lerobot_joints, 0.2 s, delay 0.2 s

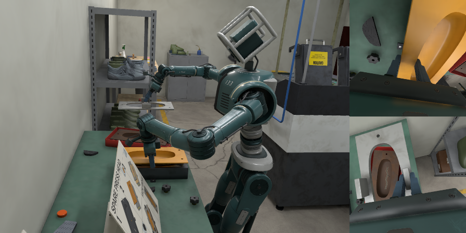R joints 84 77 -82 102 -100 64 20, 522 -404 220, 49 6 -87, 13 -99 0, 14. L joints 67 45 -77 98 -91 82 -124, 440 160 94, -13 -25 -96, 12 -96 23, 36. Torso joints 479. Base. Camera 379 1345 697, -2 -95 -31, -100 0 6
{"right_j1.pos": 84.3, "right_j2.pos": 77.1, "right_j3.pos": -82.1, "right_j4.pos": 102.3, "right_j5.pos": -100.5, "right_j6.pos": 64.1, "right_j7.pos": 20.0, "right_grip.pos": 13, "left_j1.pos": 66.7, "left_j2.pos": 45.1, "left_j3.pos": -76.8, "left_j4.pos": 98.3, "left_j5.pos": -91.4, "left_j6.pos": 82.4, "left_j7.pos": -123.9, "left_grip.pos": 33, "t1.pos": 479.0, "forward.pos": 0.0, "left.pos": 0.0, "turn_left.pos": 0.0}

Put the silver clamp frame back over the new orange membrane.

{"right_j1.pos": 84.3, "right_j2.pos": 77.3, "right_j3.pos": -81.9, "right_j4.pos": 102.4, "right_j5.pos": -99.8, "right_j6.pos": 64.0, "right_j7.pos": 19.8, "right_grip.pos": 0, "left_j1.pos": 66.8, "left_j2.pos": 43.9, "left_j3.pos": -76.7, "left_j4.pos": 97.4, "left_j5.pos": -91.4, "left_j6.pos": 82.3, "left_j7.pos": -123.6, "left_grip.pos": 25, "t1.pos": 479.3, "forward.pos": 0.0, "left.pos": 0.0, "turn_left.pos": 0.0}
